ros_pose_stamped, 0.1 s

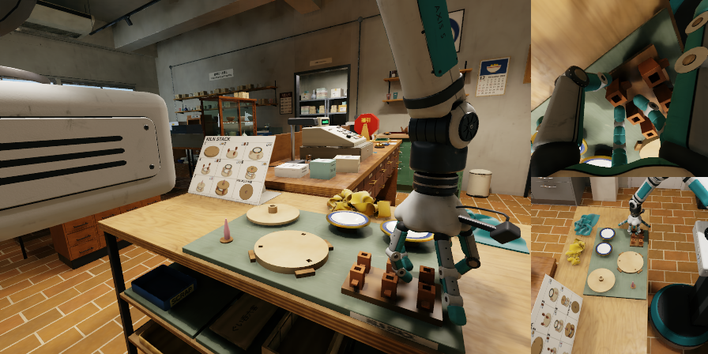R 506 -293 55, 0 0 -100, -1 100 0, 45, tips 0 -31 147, 111 -36 131, 18 24 146, -18 25 147, -113 -37 129. Base. Camera 40 -279 325, 81 54 -22, 55 -84 -4
pose: {position: {x: 0.5062, y: -0.2930, z: 0.0551}, orientation: {x: 0.006, y: -1.000, z: 0.000, w: 0.001}}
gripper: {position: 0.0448}
thumb: {thumb_x: 0.0000, thumb_y: -0.0306, thumb_z: 0.1466}
index: {index_x: 0.1113, index_y: -0.0363, index_z: 0.1306}
middle: {middle_x: 0.0177, middle_y: 0.0244, middle_z: 0.1464}
ring: {ring_x: -0.0180, ring_y: 0.0246, ring_z: 0.1466}
little: {little_x: -0.1125, little_y: -0.0370, little_z: 0.1294}
base: {forward: 0.0000, left: 0.0000, turn_left: 0.000}

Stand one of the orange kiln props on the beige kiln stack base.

pose: {position: {x: 0.5070, y: -0.2932, z: 0.0506}, orientation: {x: 0.005, y: -1.000, z: 0.000, w: 0.000}}
thumb: {thumb_x: 0.0000, thumb_y: -0.0306, thumb_z: 0.1468}
index: {index_x: 0.1136, index_y: -0.0370, index_z: 0.1283}
middle: {middle_x: 0.0178, middle_y: 0.0247, middle_z: 0.1465}
ring: {ring_x: -0.0175, ring_y: 0.0244, ring_z: 0.1468}
little: {little_x: -0.1126, little_y: -0.0366, little_z: 0.1294}
base: {forward: -0.0001, left: 0.0000, turn_left: 0.000}
